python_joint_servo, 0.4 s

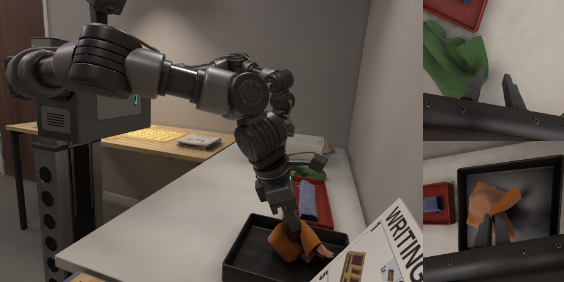R joints 98 22 -112 63 -48 13 126, 740 -192 878, 35 29 -89, 25 -94 -21, 7. L joints 107 35 -120 76 -73 18 55, 603 371 881, 0 0 -100, -96 -27 0, 34. Torso joints 654. Base. Camera 776 -754 1161, -37 90 -22, 92 39 5
right.servo_j([1.705, 0.392, -1.956, 1.103, -0.837, 0.218, 2.197])
right.gripper.move(0.007)
left.servo_j([1.861, 0.613, -2.103, 1.324, -1.278, 0.320, 0.968])
left.gripper.move(0.034)
torso.move(0.654)
base.move(0.000, 0.000, 0.000)

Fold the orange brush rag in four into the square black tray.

right.servo_j([1.689, 0.434, -2.012, 1.094, -0.771, 0.279, 2.183])
right.gripper.move(0.005)
left.servo_j([1.871, 0.613, -2.102, 1.325, -1.286, 0.326, 0.966])
torso.move(0.649)
